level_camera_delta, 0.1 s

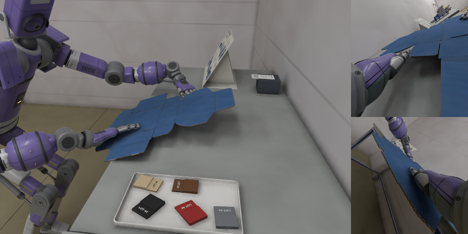R -196 575 968, 61 78 13, 56 -55 62, 31, tips 55 104 75, 27 145 95, 4 155 101, -18 145 97. L 62 524 1263, 20 91 -37, -43 42 80, 30, tips 56 -104 75, 27 -143 97, 4 -154 102, -18 -145 97. Base. Camera 1300, 0 41 91, 100 -1 0

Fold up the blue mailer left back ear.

R493501500500500519499t503498501i501496505m500498502r500500500 L492483492495508497499t500501500i500500500r500500500
